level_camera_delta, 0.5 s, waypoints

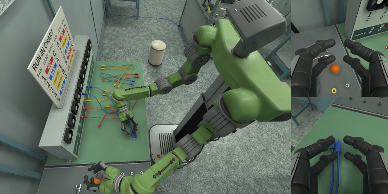R 13 912 335, 40 55 -74, -88 1 -47, 15, tips 18 -16 146, 18 15 146, -18 17 146, -18 -13 145. L -152 724 73, -80 56 23, 27 0 96, 15, tips 18 16 146, 18 -16 147, -18 -16 147, -18 16 146. Base. Camera 941, 9 82 56, 99 -11 0

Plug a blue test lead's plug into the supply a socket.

R490440520500501500501t500500500i500501500m500499500r500497501 L500500500500500500501t500500501i500500500m500499500r500500500 B500501500
